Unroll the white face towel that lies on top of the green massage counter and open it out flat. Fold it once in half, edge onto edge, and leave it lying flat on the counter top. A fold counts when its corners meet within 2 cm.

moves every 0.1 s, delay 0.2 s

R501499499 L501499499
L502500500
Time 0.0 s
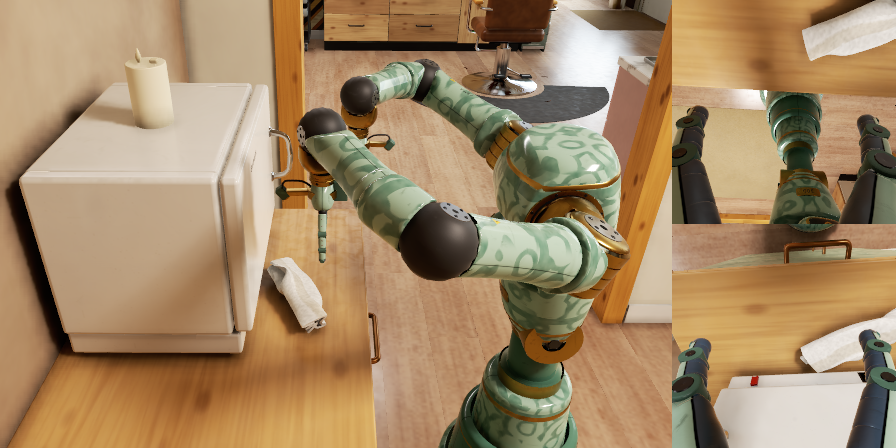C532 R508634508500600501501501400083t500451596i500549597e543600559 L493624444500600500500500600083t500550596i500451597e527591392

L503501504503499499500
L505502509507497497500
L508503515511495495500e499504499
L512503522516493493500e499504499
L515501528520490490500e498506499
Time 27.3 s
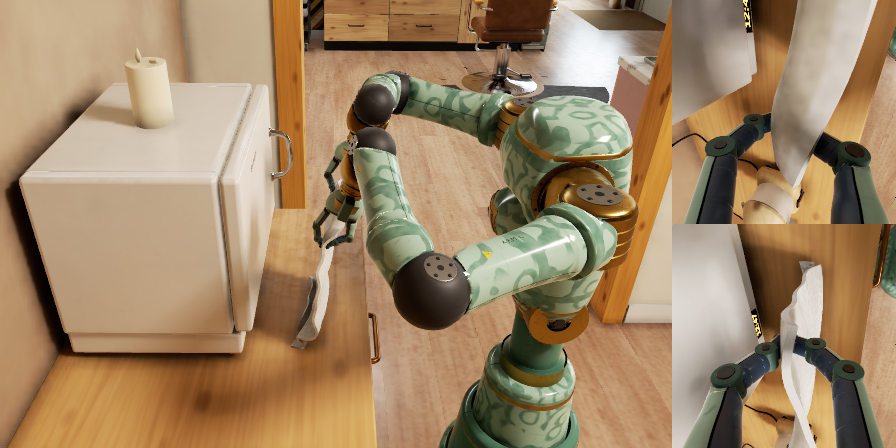C532 R498623486465594502593535490000t500499596i500505596e527600543 L493625446463593503592537490000t500503593i500496596e526603387

R517485502499532501500e513462496 L480485514497532503500
R517494510499532503500t500519486e514473501 L481494531497533506500
R517497515500533505500e515479505 L483497545497533507500
R515499517500533506500e514483505 L486498552497532509500
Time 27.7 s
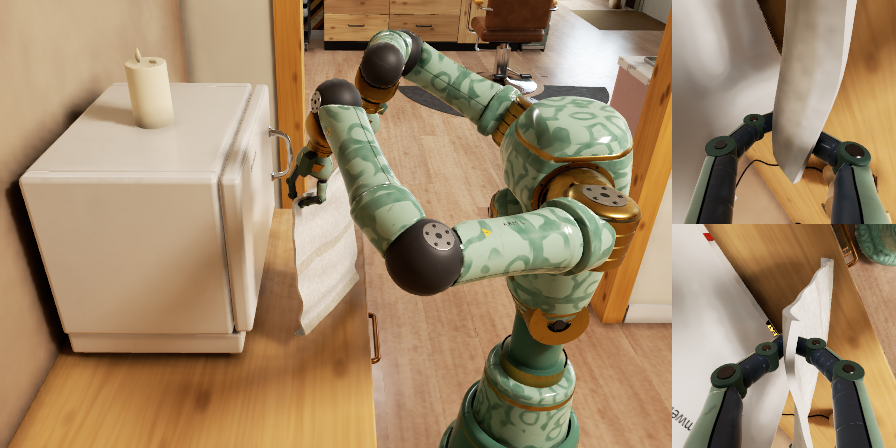C532 R504609484474596514580530448000t500499596i500505596e530578539 L483611449469594514579534448000t500503593i500496596e523596393

R513500516499532507500e511489505 L489499553497532511500
R511502513499532509500 L492502552497532512500
R509505511500532509500e506492500 L494506551497532513500
R507509509500531510500e507489497 L496510551496531515500
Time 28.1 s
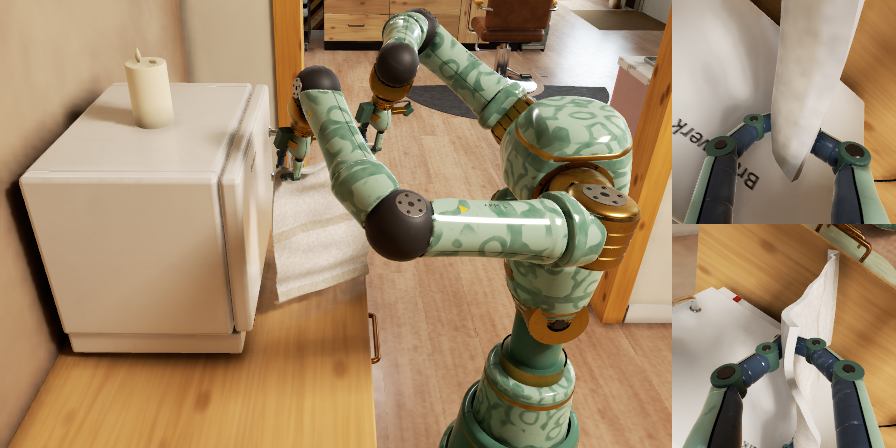C532 R510608491475593525543534417000t500499596i500505596e536570541 L476610471466591525540538417000t500503593i500496596e518595408

R506511507499529510500e504493497 L498511549495528515500
R504507504499518507500 L500506530497517509500
L501501509499506503500
hold
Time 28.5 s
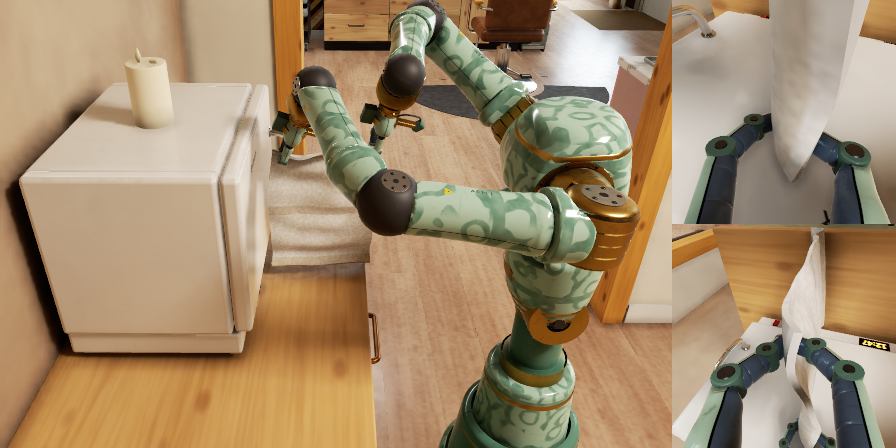C532 R513612496476590536496537407000t500500596i500505596e539567541 L473614494462585536491535407000t500503593i500496596e516596424

L502499498
hold
hold
hold
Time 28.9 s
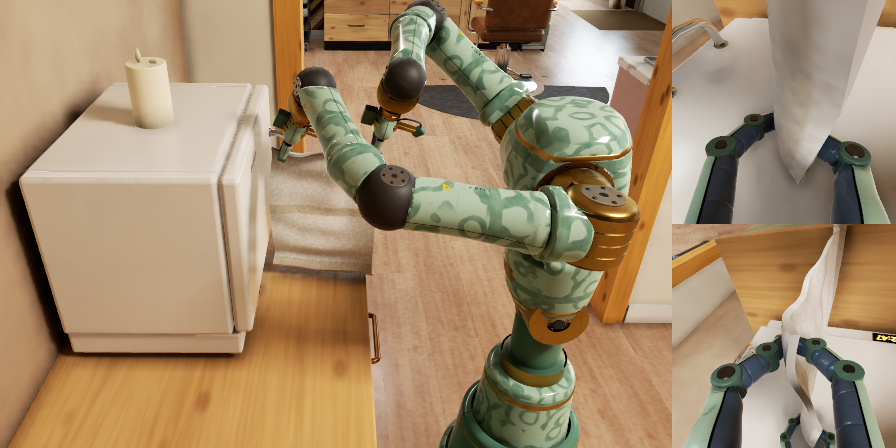C532 R513613496475589537491536407000t500500596i500505596e539567541 L473614496462585537485534407000t500504593i500496596e517596426

hold
L502499498
hold
hold
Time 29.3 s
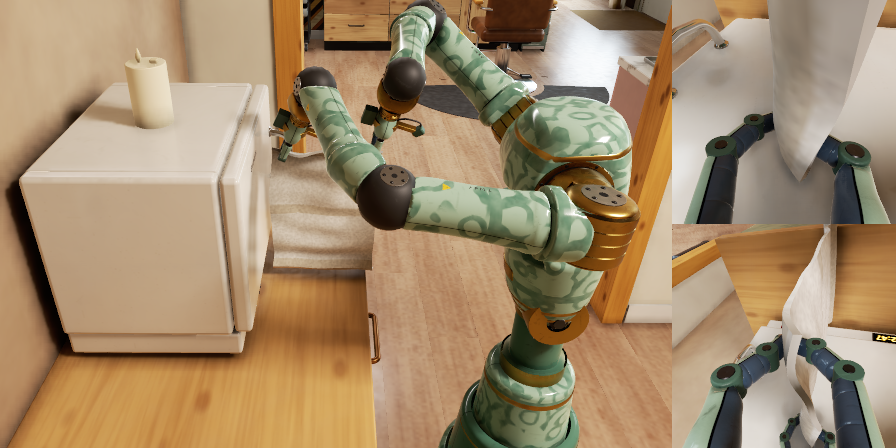C532 R513613496475590537491536407000t500500596i500505596e539567541 L473614496462585537485534407000t500504593i500496596e517596426

hold
hold
hold
hold
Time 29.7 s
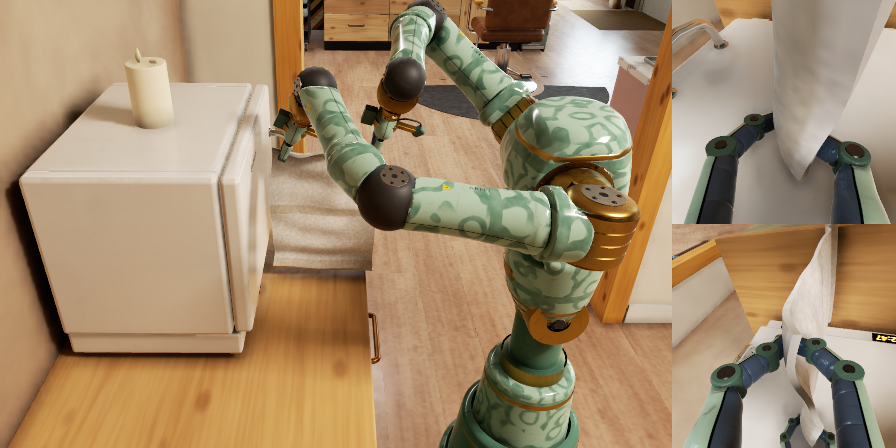C532 R513613496475590537491536407000t500500596i500505596e539567541 L473614496462585537485534407000t500503593i500496596e517597426

hold
hold
hold
hold
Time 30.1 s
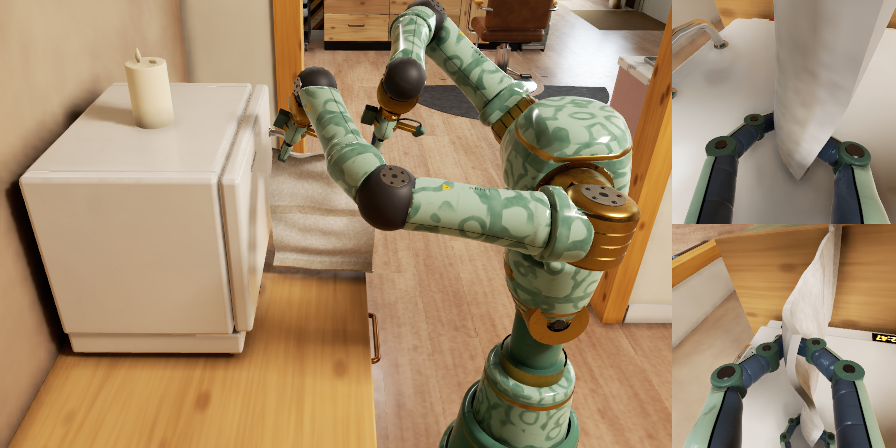C532 R513613496475590537491536407000t500500596i500505596e539567541 L473614496462585537485534407000t500503593i500496596e517597426

hold
hold
hold
hold
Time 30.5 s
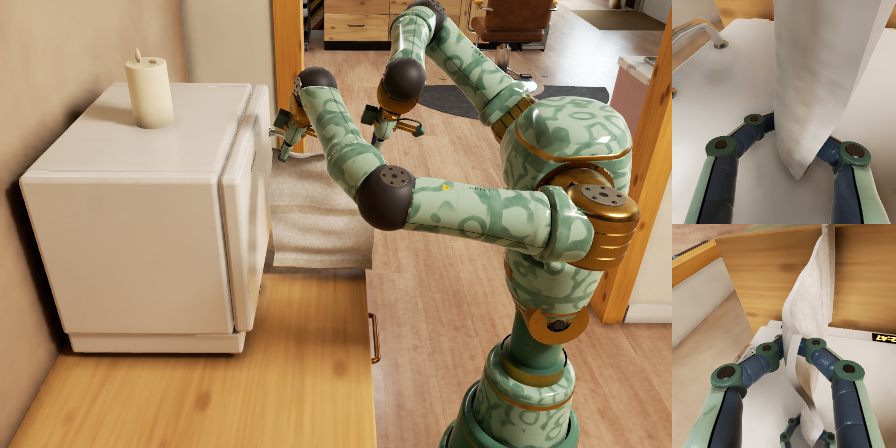C532 R513613496475590537491536407000t500500596i500505596e539567541 L473614496462585537485534407000t500503593i500496596e517597426

hold
hold
hold
hold
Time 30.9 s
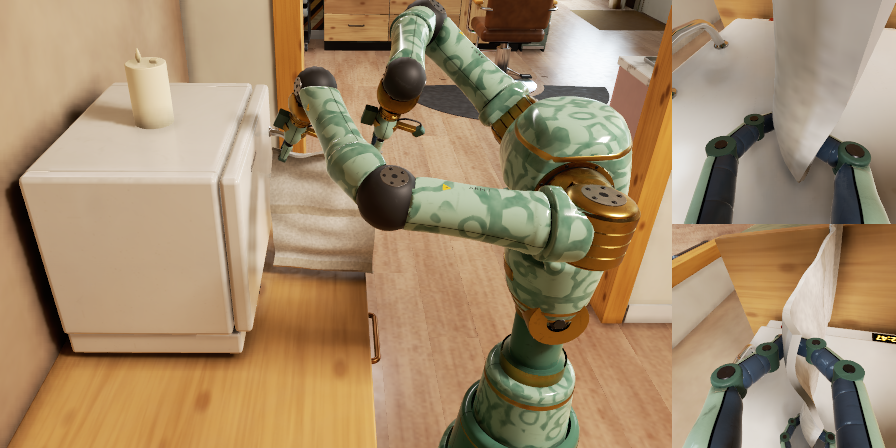C532 R513613496475590537491536407000t500500596i500505596e539567541 L473614496462585537485534407000t500503593i500496596e517597426

hold
hold
hold
hold
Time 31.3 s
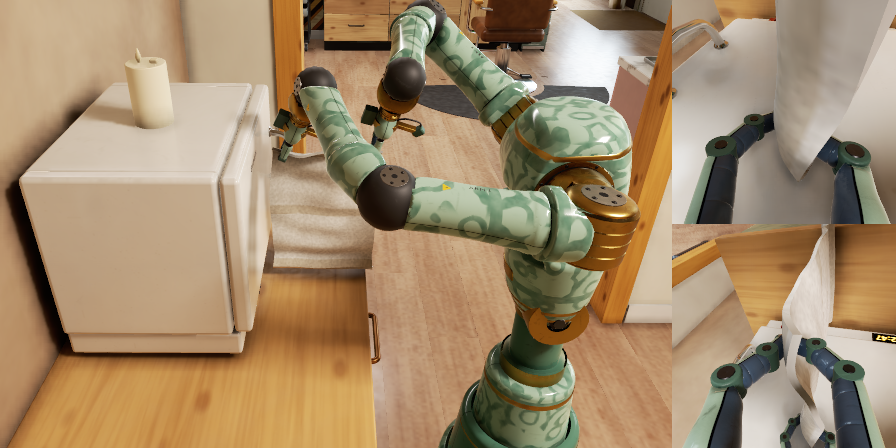C532 R513613496475590537491536407000t500500596i500505596e539567541 L473614496462585537485534407000t500503593i500496596e517597426

hold
hold
hold
hold
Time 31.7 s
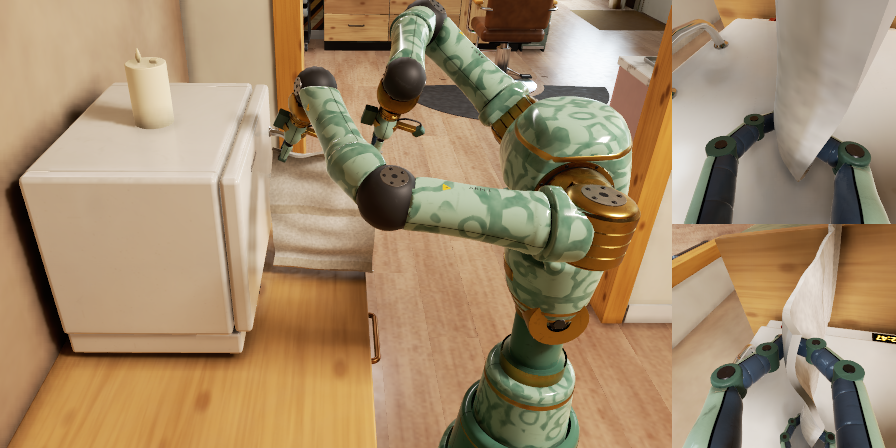C532 R513613496475590537491536407000t500500596i500505596e539567541 L473614496462585537485534407000t500503593i500496596e517597426

hold
hold
hold
hold
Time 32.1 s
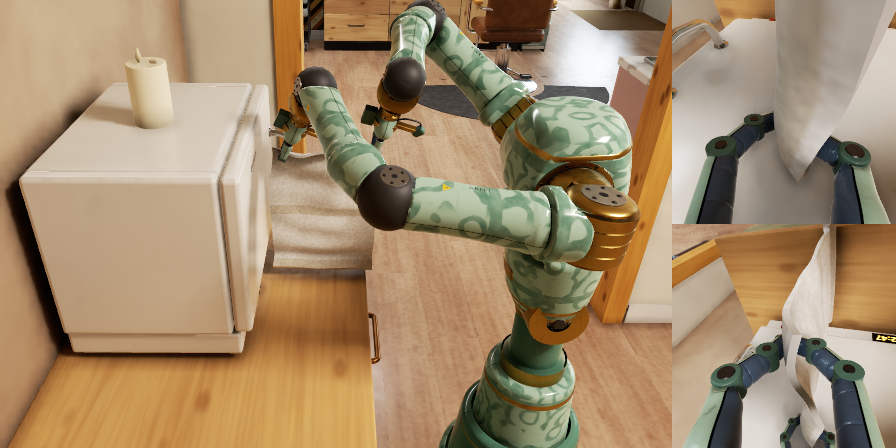C532 R513613496475590537491536407000t500500596i500505596e539567541 L473614496462585537485534407000t500503593i500496596e517597426

hold
hold
hold
hold
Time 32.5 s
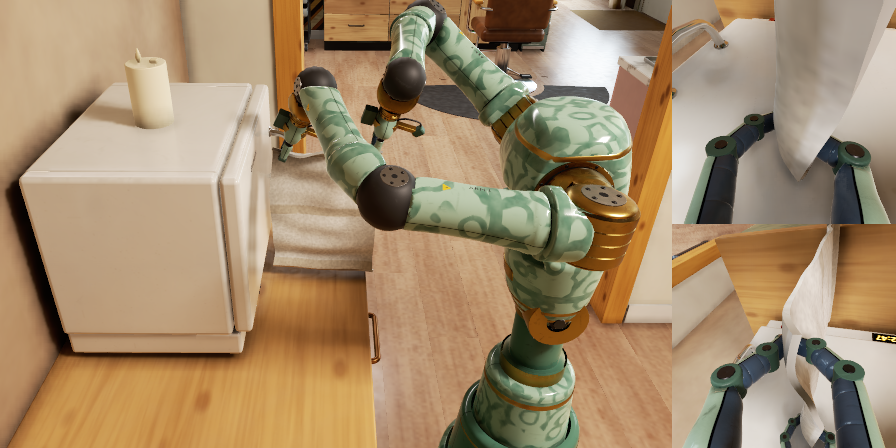C532 R513613496475590537491536407000t500500596i500505596e539567541 L473614496462585537485534407000t500503593i500496596e517597426

hold
R501516490 L501516490
R501532481 L501532481
R500536475 L500536474
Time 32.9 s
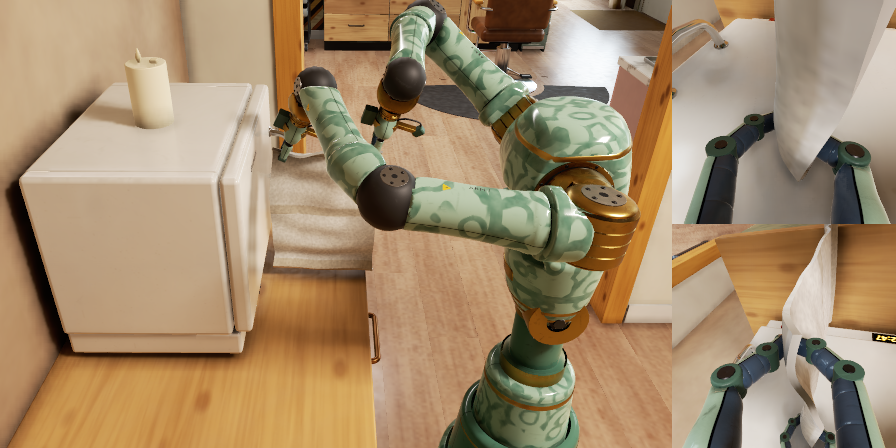C532 R513613496475590537491536407000t500500596i500505596e539567541 L473614496462585537485534407000t500503593i500496596e517597426

R501534473 L501534473
R502532471 L502531472e503517472
R501529469 L501529470500500499500
R501527467 L500527468500500498500
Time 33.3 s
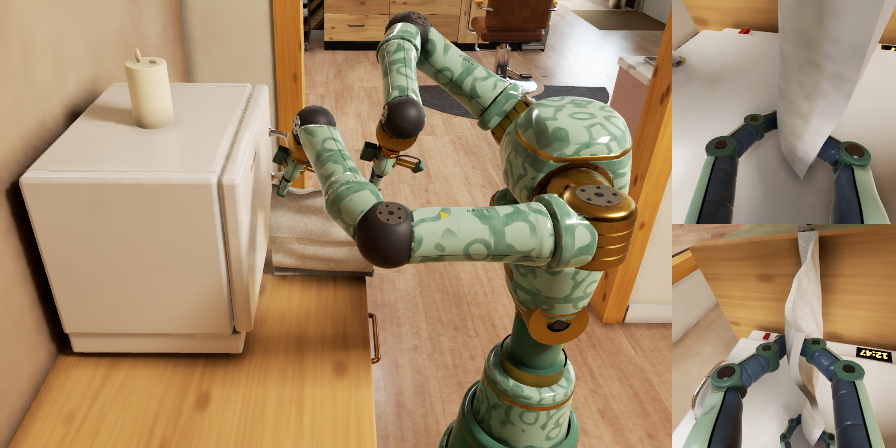C532 R513627487475589537491536407000t500500596i500505596e530571531 L473629487462585537485534407000t500503593i500496596e516606415

R500527465e485514460 L500527467500500498500
R500527465 L500526466
R500526465 L500525466500500499500
R501526465499500500500 L500525466
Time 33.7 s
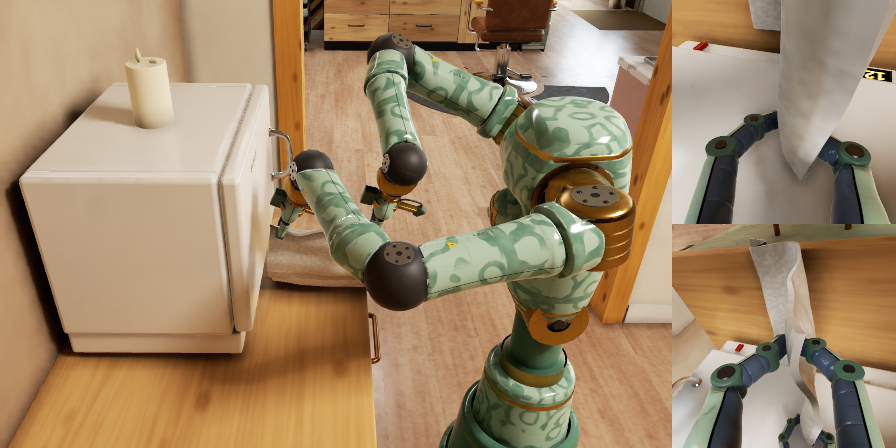C532 R513640473475589537491536407000t500500596i500505596e522577514 L473642473464586537486534407000t500503593i500496596e519613403

R500527465498500500500 L500526465498500500500
R500527464497500500500 L500526465497499500500
R500526464496499500500 L500525465497498500500
R500525466496499500500 L500524466496498500500
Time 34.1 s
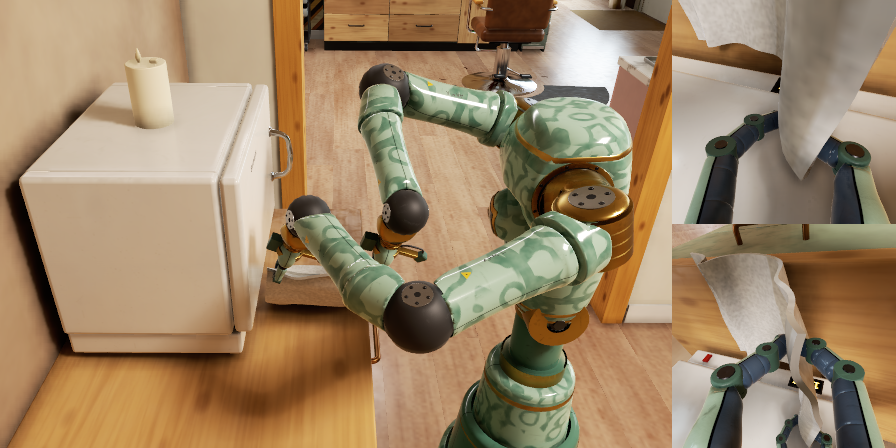C532 R513652457476590537491535407000t500500596i500505596e519586498 L472653458465586536486534407000t500503593i500496596e525619391

R500524469497499500500 L500523469497499500500
R500521472e505526476 L500520473e510503488
R500518475e505532481 L500518475499500500500
R500517477e507531482 L500516477
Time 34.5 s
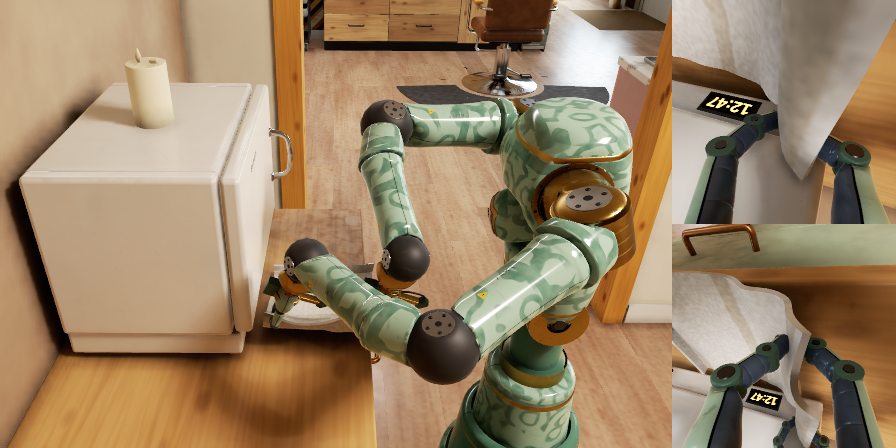C532 R512664441476592532492531405000t500499596i500505596e520597484 L472664443464588532488530405000t500503593i500496596e531623383

R500516480e509528482 L500515479
R500514482499500501500e509526486 L500513482
R500512484e510528489 L501511485
R500507492e507520494 L501506491
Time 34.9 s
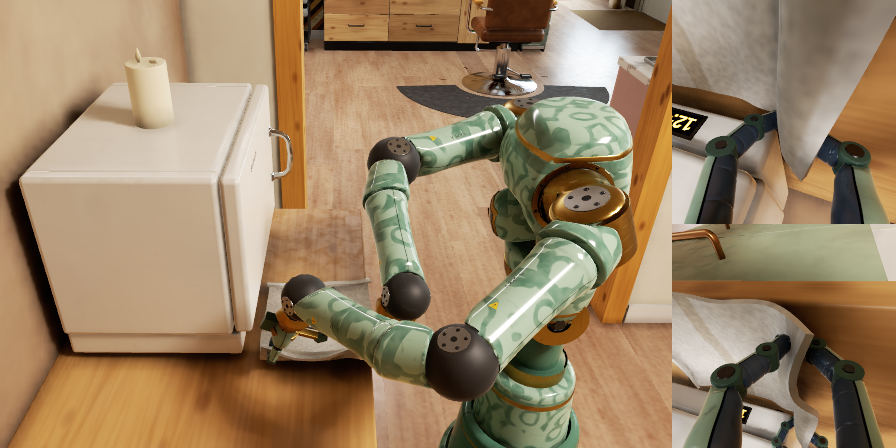C532 R512672430476592532493531405000t500499596i500505596e523609476 L472672432464588531488529405000t500503593i500496596e535624379

R501502499500500500500e503508498 L501501498
hold
hold
hold
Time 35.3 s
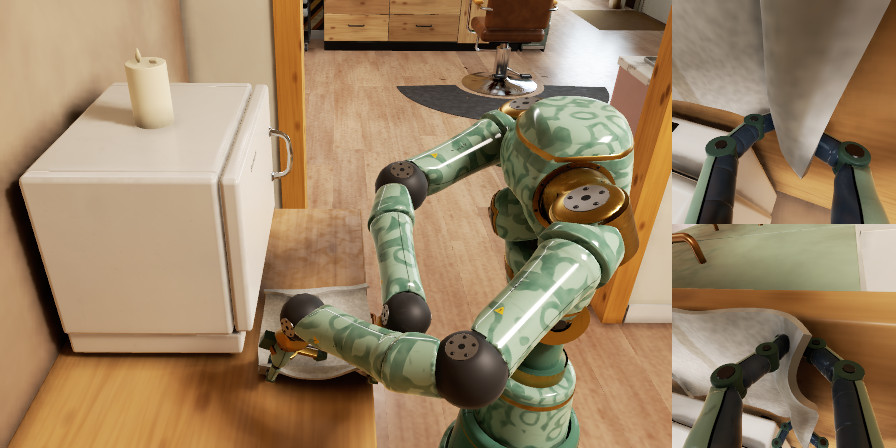C532 R512675426475592531492530405000t500499596i500505596e526617473 L472676427464588531488529405000t500503593i500496596e537624377

hold
L501499502
R501499502 L501499503
hold
R501499502
hold
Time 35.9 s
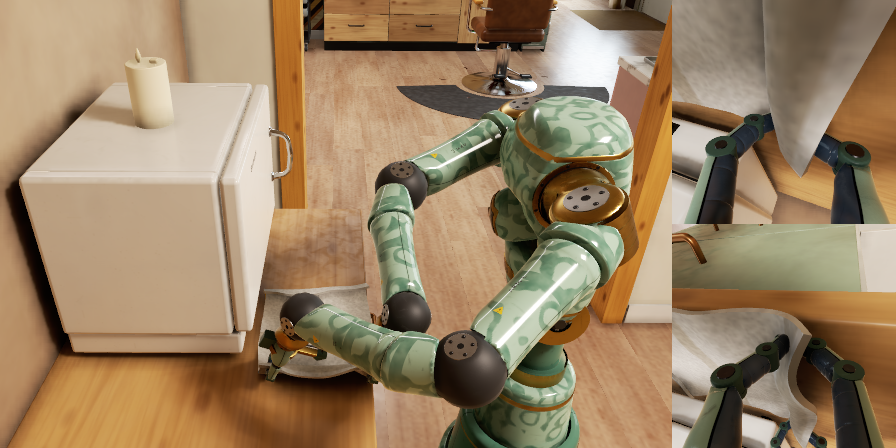C532 R512675426475592531492530405000t500499596i500505596e525617473 L471676428464588531488529405000t500503593i500496596e537625378

hold
Rt500515490i500478485 Lt500490495i500522485
R501499501499500500500t500500497i500493495 L501499500499499500500t500503500i500506495
R501499500498500500500t500481501i500513501 L501499500498499500500t500518503i500486501
R501498500497499500500t500475501i500521501 L501498500498499500500t500522503i500479500
R502498499496499500500t500475500i500523501 L501498499497499500500t500523502i500477500
R502498499495499500500t500487499i500515500 L501498498495498500500t500511500i500485500
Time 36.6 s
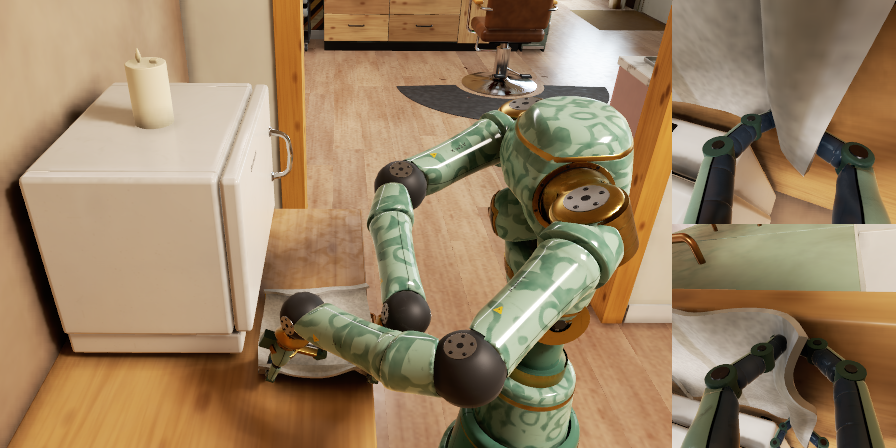C532 R512675426475592530493529405002t500494596i500507596e525617474 L471676428464589530489528404003t500508594i500494596e537624378

R501494498492498500500i500506500 L501494498492497501500t500503500i500494500
R501488497489497501500t500501500 L502489498489496501500
R501479498485496501500 L502479497485494500500
R501472501483495500500 L501472501484493500500
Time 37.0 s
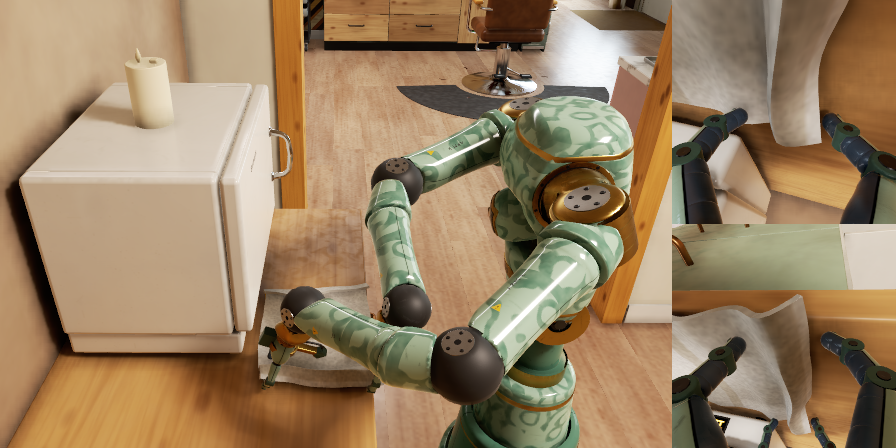C532 R512674425475594521495521402044t500472596i500527597e524616477 L471674426463590522492520402044t500528596i500473596e536623378

R502476519489497500500 L502477519489495500500
R502485540496499500500 L503486540
R502491558e491491554 L503491558
R504494567e496490562 L503494566
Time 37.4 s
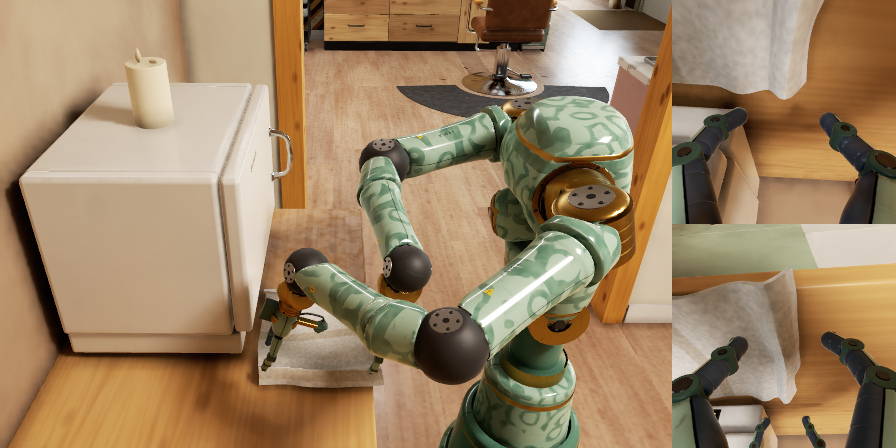C532 R512665427474597501500501400043t500473596i500527597e518612489 L472665428462593500500501400042t500527596i500474597e531619382

R505497564e502493560 L504497563
R505500556e507496554 L505500556
R504504548 L505504549
R503509545 L504508545
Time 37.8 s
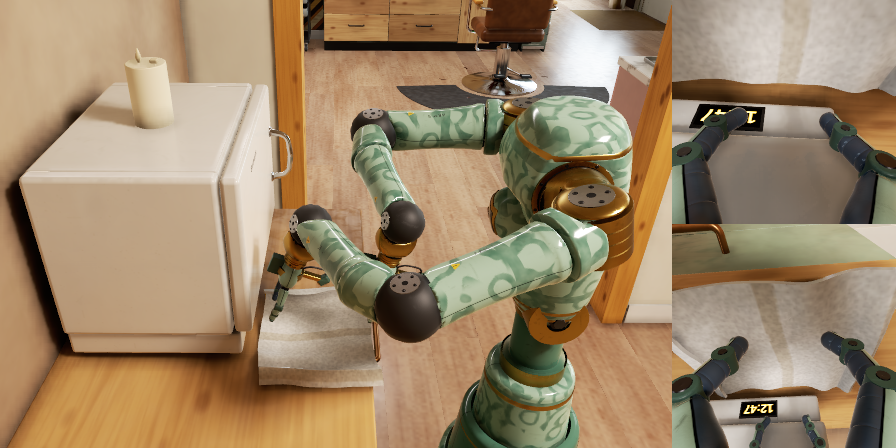C532 R513662453474597500500500400043t500473596i500527597e516608514 L472663454462593500501500400042t500527596i500474597e521620401

R504514542 L504512542
R504515537 L504514537
R503509522 L503509522
R502503507 L502503507
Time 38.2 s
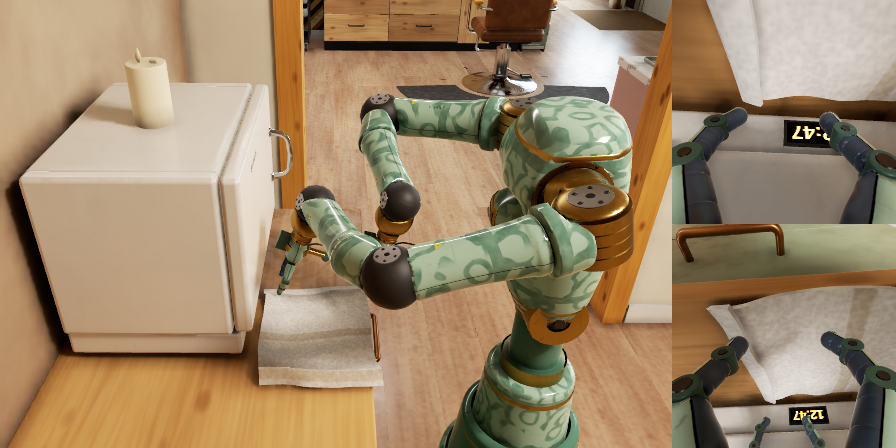C532 R514666473474597500501500400043t500473596i500527597e522609534 L473667475462593500501500400042t500527596i500474597e518622419

R501500499
hold
hold
hold
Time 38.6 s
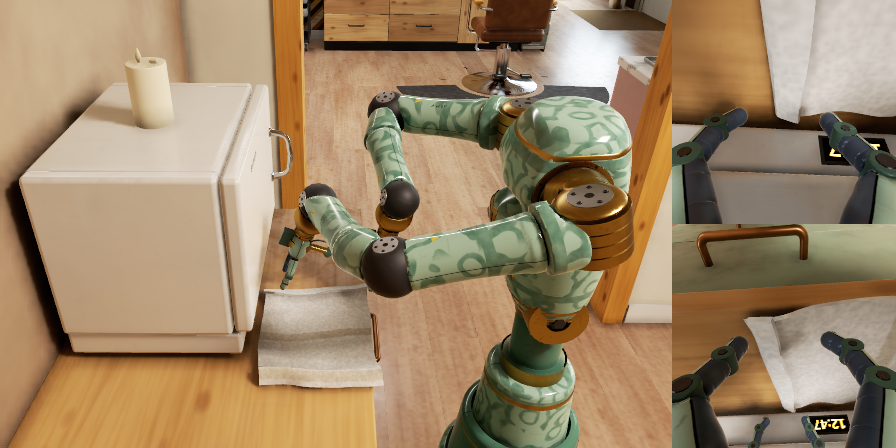C532 R514669479474597500501500400043t500473596i500527597e525610540 L474669481462593500501500400042t500527596i500474597e519624425

L501498498
R500499498 L501499497
hold
hold
hold
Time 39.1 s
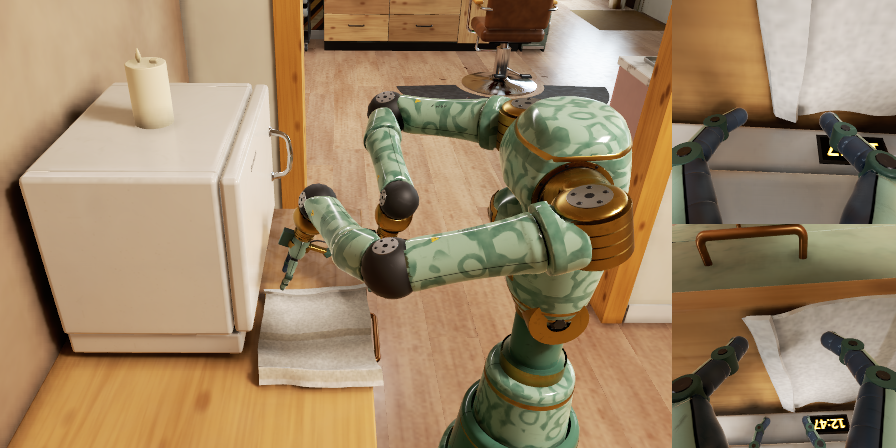C532 R514669479474597500501500400043t500473596i500527597e525610540 L474669480462593500501500400042t500527596i500474597e519623424

R493505506 L495503499
R485510512 L490508499
R486512511 L491511500
R491512508 L495512500
R497513504 L499512500
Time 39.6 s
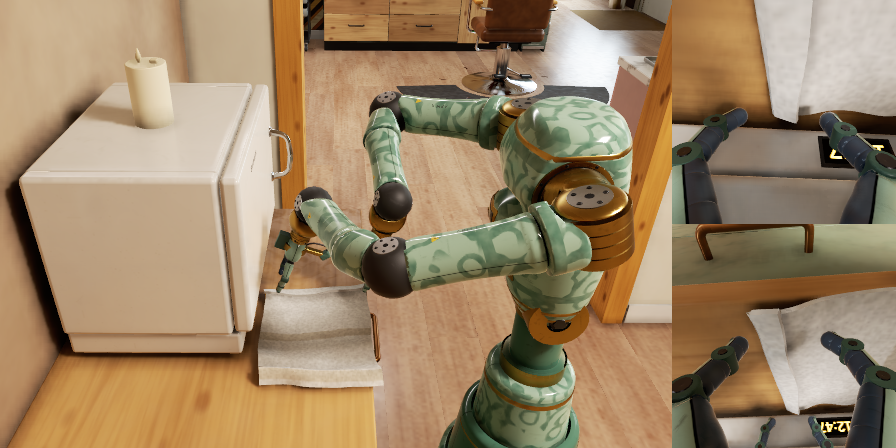C532 R510671482475597500501500400043t500473596i500527597e526611542 L471671480462593500501500400042t500527596i500474597e519624426

R500512502 L501511500e501502506
R501507500 L501507500
hold
hold
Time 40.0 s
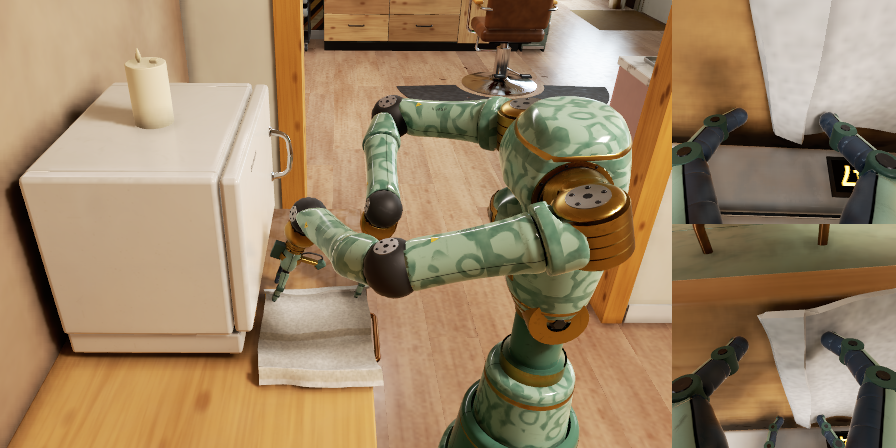C532 R508677484474597500501500400043t500473596i500527597e527614543 L470677481463593500501500400042t500527596i500474597e520626428

hold
Rt500505500i500495500 Lt500495500i500505500
hold
Rt500505500i500495500 Li500505500
Rt500505500i500495500 Lt500495500i500505500
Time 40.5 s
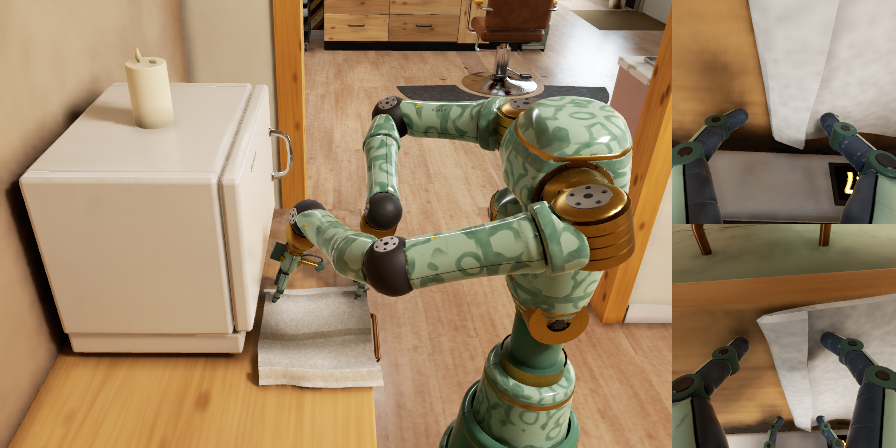C532 R508677484474597500501500400040t500475596i500526597e527614543 L469677481462593500501500400040t500526596i500475597e520626429

Rt500505500i500495500 Lt500495500i500505500
Rt500505500i500495500 Lt500495500i500505500
Rt500505500i500495500 Lt500495500i500505500
Rt500505500i500495500 Lt500495500i500505500
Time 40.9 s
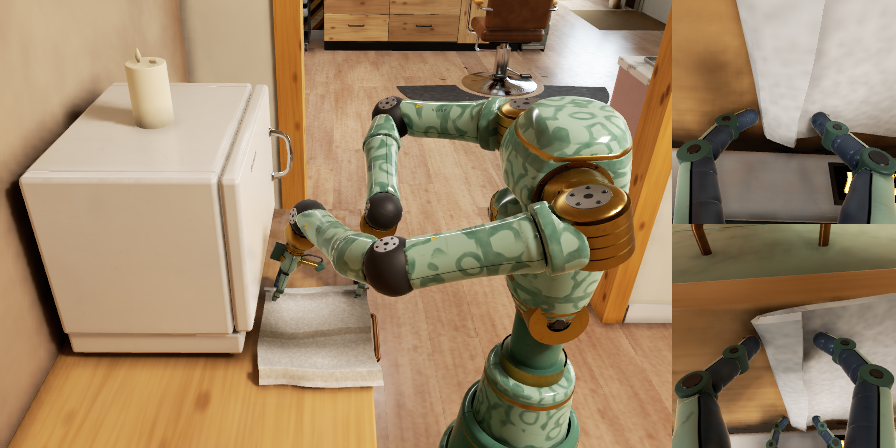C532 R508677484474597500501500400029t500481596i500522597e527614543 L469677481462593500501500400029t500521596i500481597e520626429

Rt500505500i500494500 Lt500495500i500505500
Rt500505500i500494500 Lt500495500i500505500
Rt500505500 Lt500495500i500506500
Rt500506500i500493500 Lt500494500
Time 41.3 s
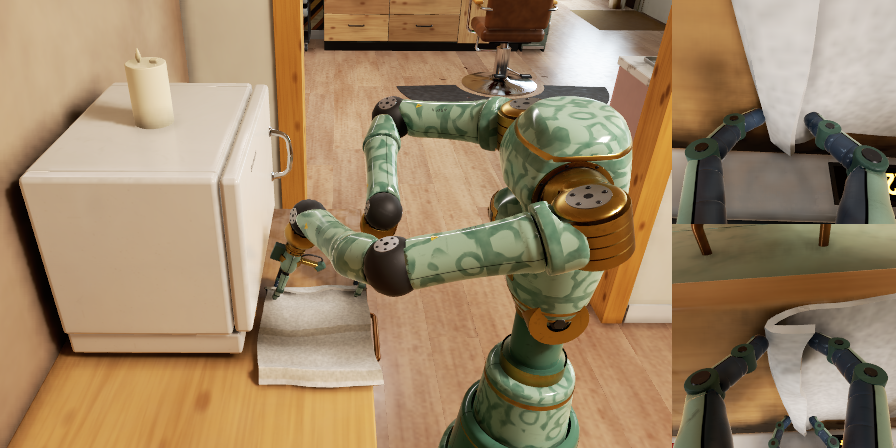C532 R508677484474597500501500400022t500486597i500518597e527614543 L469677481462593500501500400022t500517597i500484597e520626429

Rt500506499i500493499 Lt500494499i500507499
Rt500507499i500493499 Lt500493499i500508499
Rt500507499i500492499 Lt500493499i500509499
Rt500507499i500493499 Lt500498499
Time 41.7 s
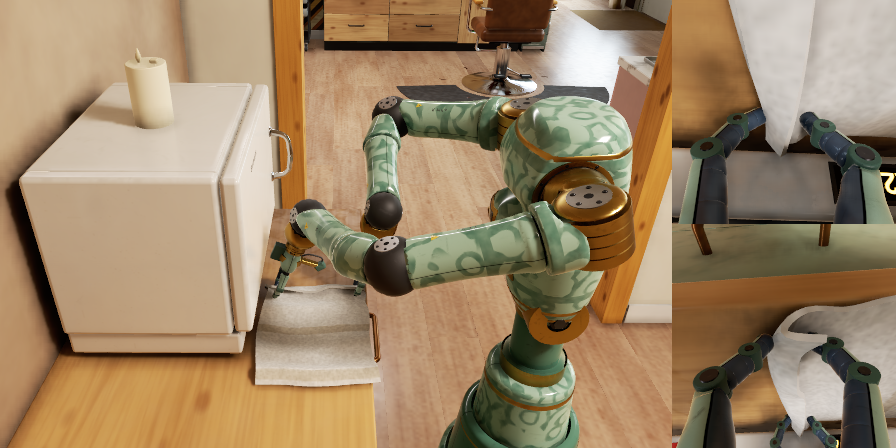C532 R508677484474597500501500400015t500489597i500515598e527614543 L469677481462593500501500400018t500514597i500485598e520626429

Rt500502499 Lt500494498i500511496
Lt500485494i500523489
Rt500511495i500484494 Lt500478489i500531480
Rt500519490i500474486 Lt500476487i500533477
Rt500525486i500468479 Lt500482489i500526481
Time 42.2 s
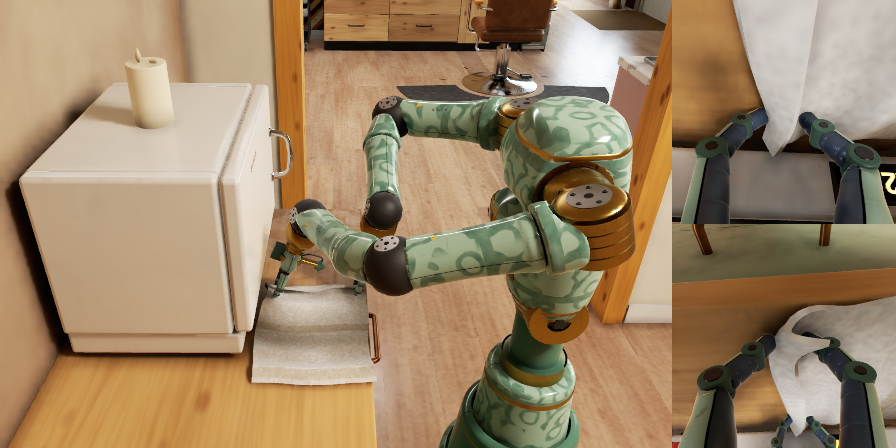C532 R508677484474597500501500400013t500490598i500514598e527614543 L469677481462593500501500400015t500513597i500488598e520626429

Lt500484490i500525482
Rt500518488i500476483
hold
hold
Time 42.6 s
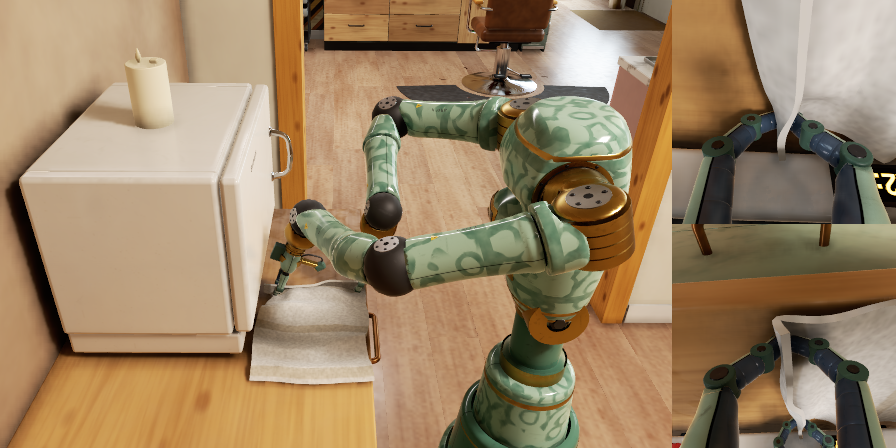C532 R508677484474597500501500400000t500497595i500506595e527614543 L469677481462593500501500400001t500506595i500495595e520626429

hold
hold
hold
L501500499
R501500499
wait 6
R503499505492498501500 L503499506492497500500
R505498510483496501500e523497531 L505499513484494500500
R506497514480495500500 L507498518481493500500
R506497512482495500500 L507497516482493500500
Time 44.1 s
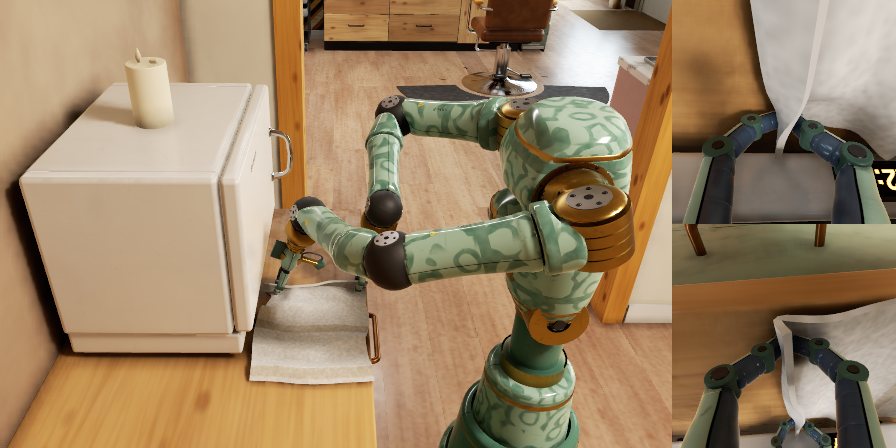C532 R508677485474596491503492400000t500497595i500506595e529614545 L470677483463592491504492400000t500506595i500495595e520625432

R504498507489497501500 L506497508489495501500i500524483
R502498501496499501500
hold
L501499497500500500500
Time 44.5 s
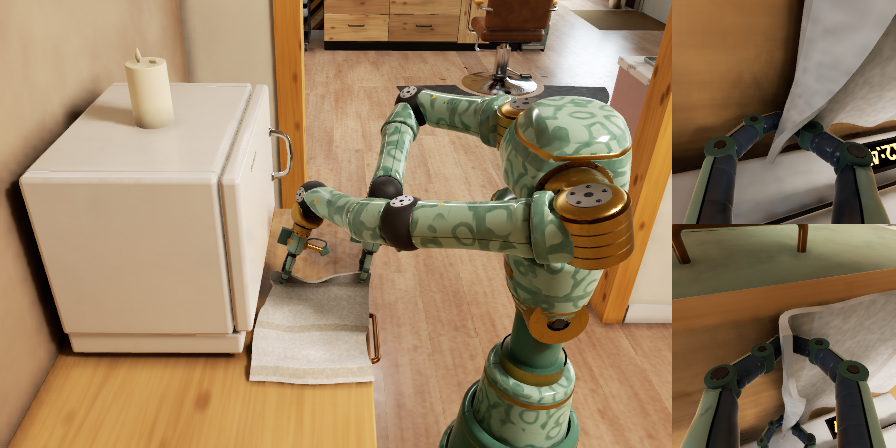C532 R510676490475592469508471405000t500497595i500506595e540614557 L472677488464588469512471405000t500506594i500497595e527623454

Lt500485491
hold
hold
L502498498
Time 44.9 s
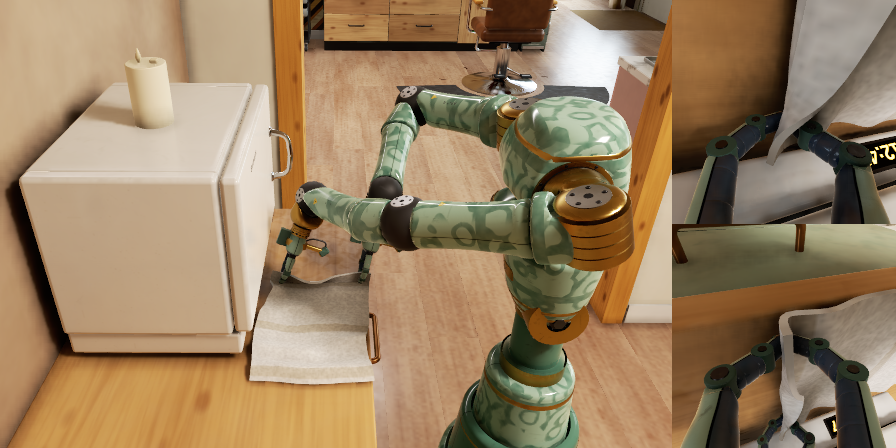C532 R510676489475592469508470405000t500497595i500506595e540614558 L471677488464588469512471405000t500505594i500498595e527623454

R501500498 Lt500485491
R502501498 L503498497
hold
hold
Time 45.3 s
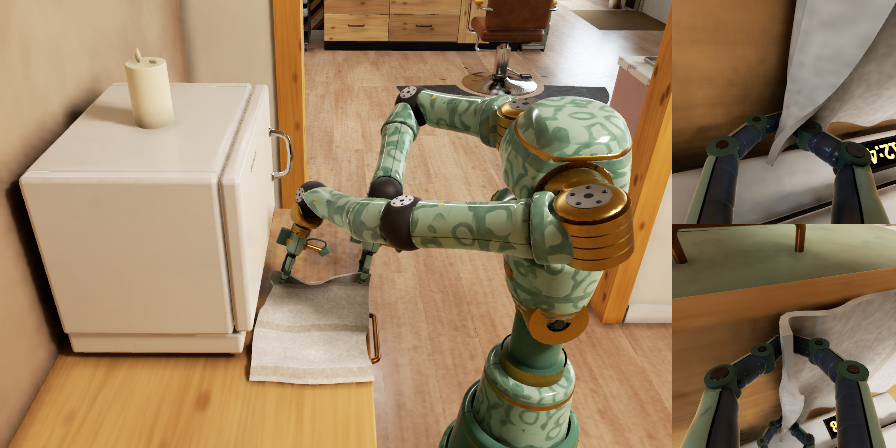C532 R510676489475592469508470405000t500497595i500506595e540614557 L471677488464588469512471405000t500505594i500498594e527623454

R501499499
hold
R501495496502500499500 L502495495503501500500
R502486489507502499500 L502486489508503500500
R502479482512503500500 L502478483511504500500
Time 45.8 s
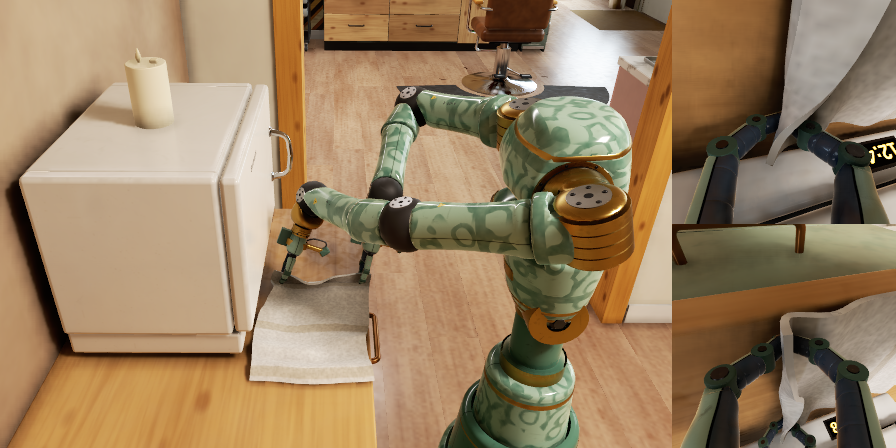C532 R510676489475592470508471405000t500497595i500506595e540614557 L472676488464588469512472405000t500504594i500498594e526623453

R502477478514503500500 L502476478512505500500
R502478472515504500500 L502478472514506500500
R502480463516504500500 L502480465516506500500
R502484454515504500500 L501483457515506500500e502497437
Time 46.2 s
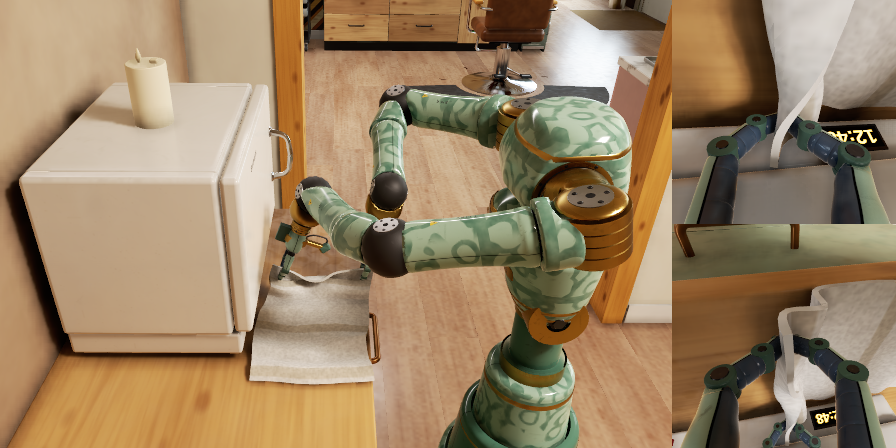C532 R510668482475596487504488401000t500497595i500506595e531610549 L472668480463592487505488401000t500504594i500498594e519621434

R502488450514504500500 L501487453513506500500e508497440
R502492450512503500500 L501493453511505500500
R502498451510503500500 L501499454510504500500
R501506452509503500500 L499505455509504500500
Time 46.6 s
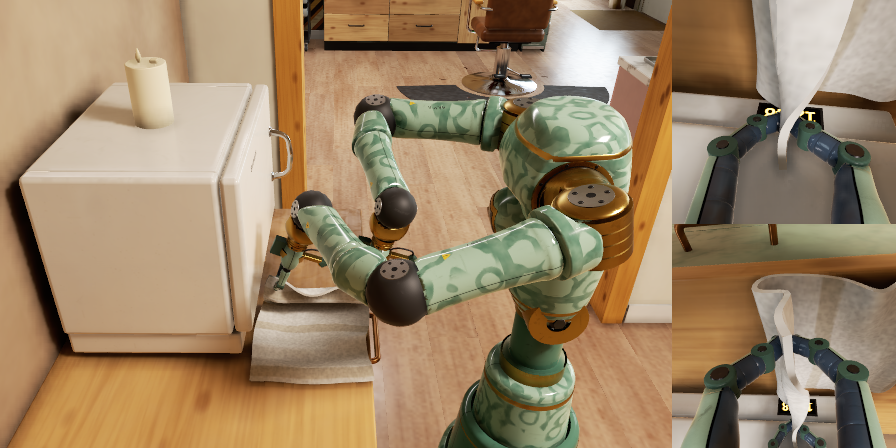C532 R511662462474596510498510401000t500497595i500506595e518606522 L472662462462592510496509400000t500504594i500498594e520620406

R500512454508502500500 L498511456508503499500
R499515460505501500500 L497515461506502500500
R498515466503501500500e510509459 L497515468503502500500
R497514474 L497515475501501500500
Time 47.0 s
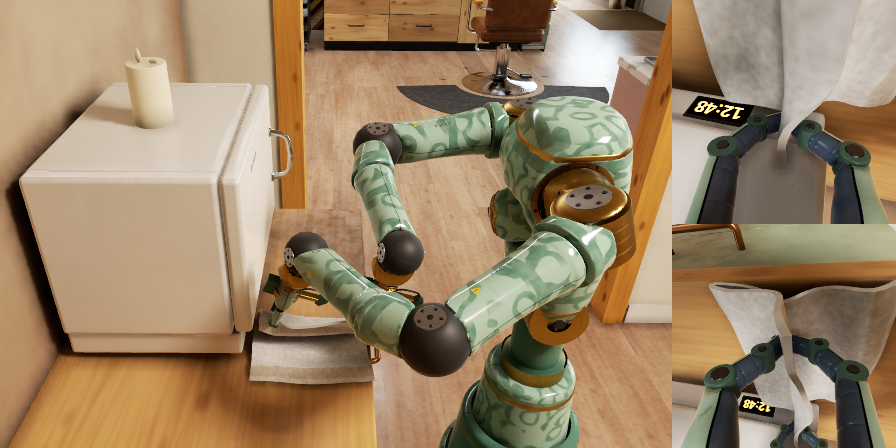C532 R511665442475594524494523403000t500497595i500506595e517609495 L471665442464590524492522403000t500505594i500498594e529622387

R497513479 L496514480
R497513485 L496513485
R497512490 L496512490
R498507495 L498506495
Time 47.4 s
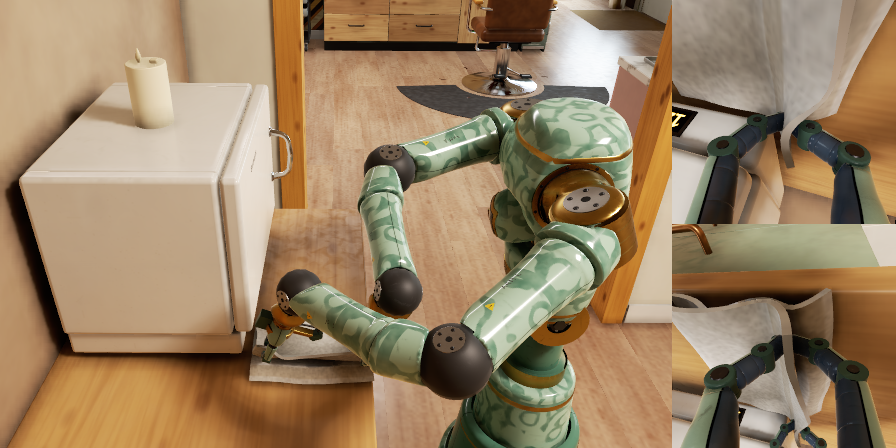C532 R509672430475593526493525403000t500497595i500506595e521613481 L469672431464589526490524403000t500505594i500499594e534625381

hold
hold
hold
hold
L501500502
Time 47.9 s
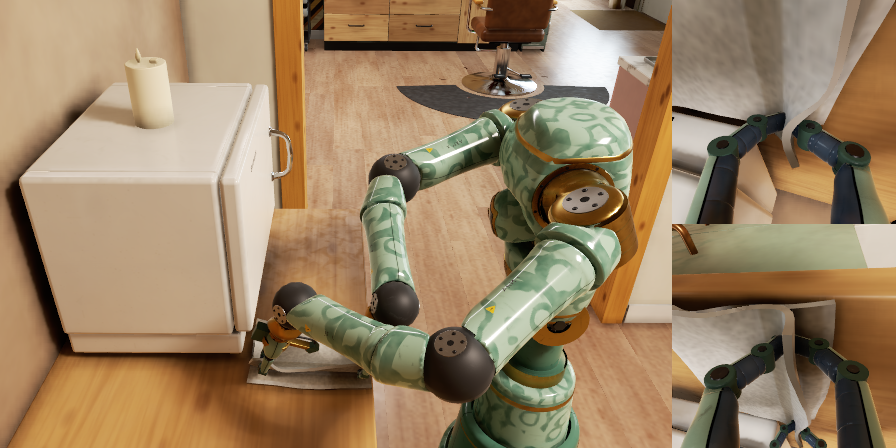C532 R508675428475593526494525403000t500497595i500506595e523615477 L468674429464590526491524403000t500505594i500499594e534626381

R501499503 L501500503
R501498504 L500500504
hold
hold
hold
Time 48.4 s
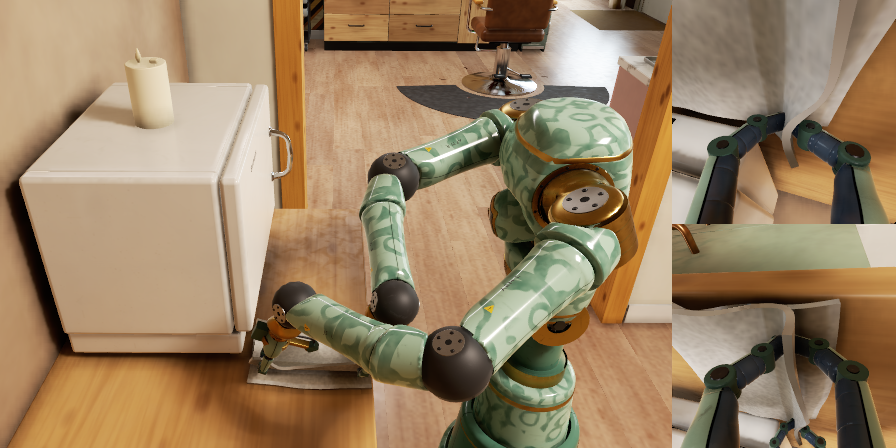C532 R508674429475593526494525403000t500497595i500506595e523615478 L468675430464590526491524403000t500505594i500499594e534626381

R501495499499499500500 L501495499499499500500
R501492497497499501500 L500492498497499500500
R500494497 L500493498497499500500
R500498497498499500500 L500498499498499500500
R501503497 L500503498
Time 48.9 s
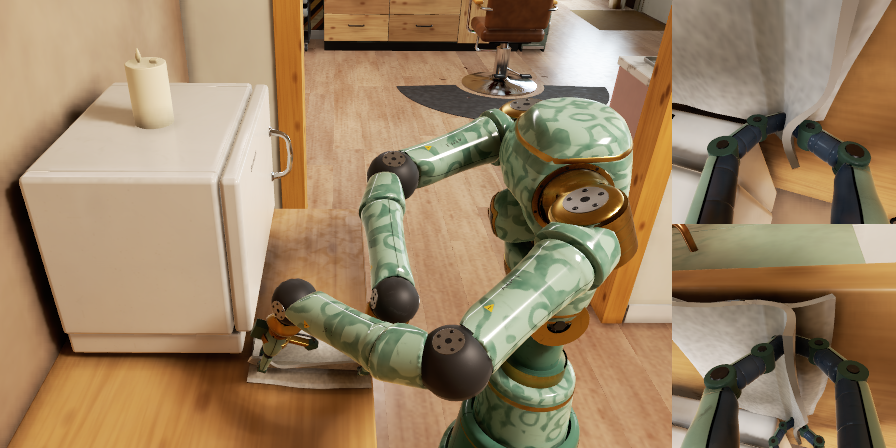C532 R508673428474594524494523403000t500497595i500506595e522614478 L468673429464590524491522403000t500505594i500498594e534625381

R501506498498500500500 L500506498499500501500
R501504499
L501500501499500500500
hold
